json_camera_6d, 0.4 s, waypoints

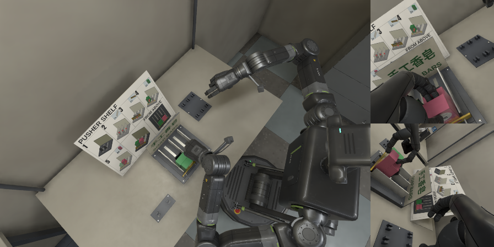R 133 -144 922, -41 24 88, -78 40 -48, 50, tips 15 14 124, 24 79 125, 6 79 125, -10 40 66, -21 39 60. L 53 116 887, 9 26 96, 77 60 -23, 29, tips 14 -23 124, 25 -67 126, 7 -67 125, -10 -43 56, -22 -42 51. Base. Camera 995, 0 -37 -93
{"right": {"position": [0.133, -0.144, 0.922], "rotation": [0.467, 0.884, -0.019, -0.781, 0.403, -0.477], "gripper": 0.050, "thumb": [0.015, 0.014, 0.124], "index": [0.024, 0.079, 0.125], "middle": [0.006, 0.079, 0.125], "ring": [-0.010, 0.040, 0.066], "little": [-0.021, 0.039, 0.060]}, "left": {"position": [0.053, 0.116, 0.887], "rotation": [0.636, -0.758, 0.146, 0.767, 0.599, -0.229], "gripper": 0.029, "thumb": [0.014, -0.023, 0.124], "index": [0.025, -0.067, 0.126], "middle": [0.007, -0.067, 0.125], "ring": [-0.010, -0.043, 0.056], "little": [-0.022, -0.042, 0.051]}, "base": [0.000, 0.000, 0.000]}

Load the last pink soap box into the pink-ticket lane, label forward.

{"right": {"position": [0.133, -0.144, 0.922], "rotation": [0.467, 0.884, -0.019, -0.781, 0.402, -0.478], "gripper": 0.050, "thumb": [0.015, 0.015, 0.124], "index": [0.024, 0.079, 0.125], "middle": [0.006, 0.079, 0.125], "ring": [-0.010, 0.040, 0.065], "little": [-0.021, 0.039, 0.059]}, "left": {"position": [0.064, 0.111, 0.856], "rotation": [0.634, -0.764, 0.123, 0.767, 0.599, -0.230], "gripper": 0.040, "thumb": [0.015, -0.019, 0.124], "index": [0.024, -0.074, 0.126], "middle": [0.007, -0.074, 0.125], "ring": [-0.010, -0.040, 0.061], "little": [-0.021, -0.040, 0.057]}, "base": [0.000, 0.000, 0.000]}
